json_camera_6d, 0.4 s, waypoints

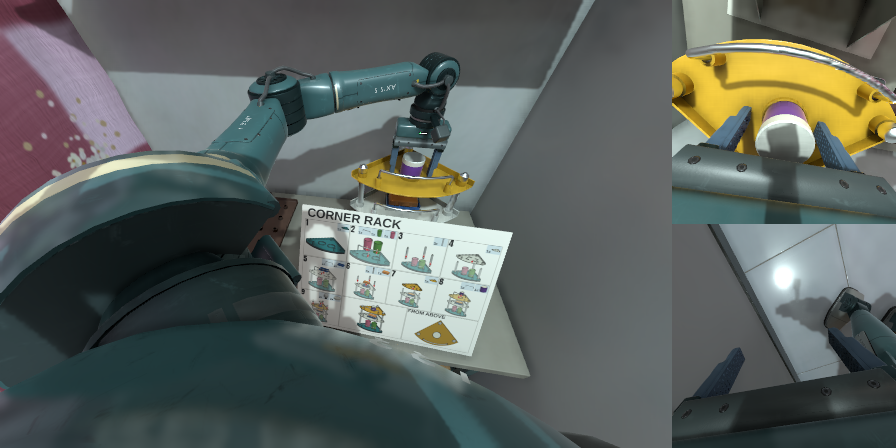R 236 927 419, 3 71 71, -94 -22 26, 110. L 190 -136 576, 0 70 72, -99 -12 12, 82. Base. Head 52 46. Camera 1390, 0 -70 -72
{"right": {"position": [0.236, 0.927, 0.419], "rotation": [-0.339, 0.672, -0.658, -0.940, -0.222, 0.258], "gripper": 0.110}, "left": {"position": [0.190, -0.136, 0.576], "rotation": [-0.166, 0.707, -0.688, -0.986, -0.119, 0.115], "gripper": 0.082}, "base": [0.000, 0.000, 0.000], "head": [0.901, 0.801]}

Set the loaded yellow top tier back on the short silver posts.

{"right": {"position": [0.236, 0.928, 0.419], "rotation": [-0.339, 0.672, -0.658, -0.940, -0.222, 0.258], "gripper": 0.110}, "left": {"position": [0.183, -0.181, 0.533], "rotation": [-0.162, 0.708, -0.688, -0.987, -0.115, 0.113], "gripper": 0.082}, "base": [0.000, 0.000, 0.000], "head": [0.901, 0.801]}
